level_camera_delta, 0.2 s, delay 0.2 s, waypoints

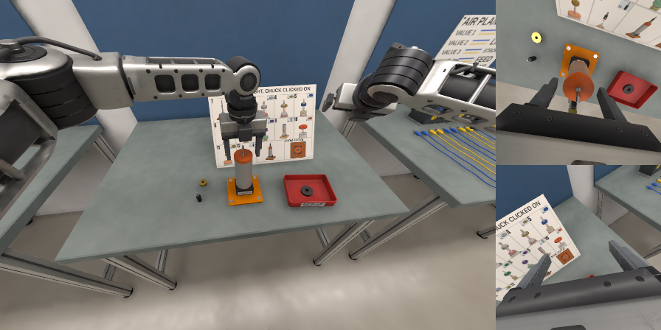R 278 224 427, 23 65 73, 95 0 -30, 110. L -14 324 360, -1 100 0, 98 1 18, 74. Base. Head 0 46. Camera 509, 0 72 70, 100 0 0

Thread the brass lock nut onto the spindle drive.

R500500500500500500501 L496455501500478500500 B501500500 E499500
